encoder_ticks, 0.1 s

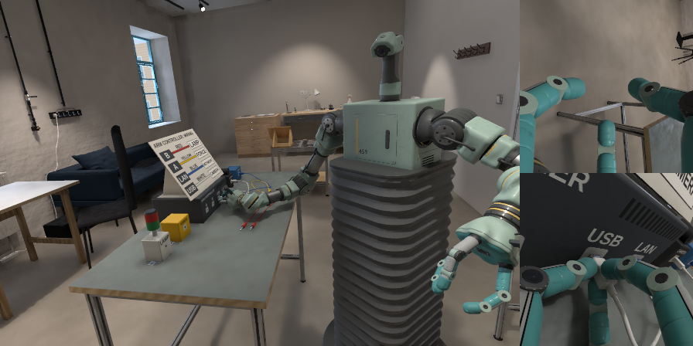R joints -2 35 1 92 -18 -100 -156, 369 -673 48, 13 -98 -12, -99 -14 9, 11, tips 0 -18 146, 9 -2 144, -13 -3 145. L joints -11 62 22 128 79 -75 -142, 465 423 188, 78 -14 -62, 61 -10 79, 46, tips 0 31 147, 26 -15 146, -27 -15 146. Torso joints 422. Base. Camera 949 618 546, -51 -82 -27, -83 55 -9
2024,2444,2064,3100,1848,914,273,11,0,-18,146,9,-2,144,-13,-3,145,1924,2750,2296,3509,2948,1194,432,46,0,31,147,26,-15,146,-27,-15,146,422,0,0,2048

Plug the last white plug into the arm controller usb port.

2022,2445,2064,3101,1847,916,274,18,0,-14,145,-18,-9,124,14,-8,128,1926,2751,2294,3509,2947,1194,434,46,0,31,147,26,-15,146,-27,-15,146,422,0,0,2048
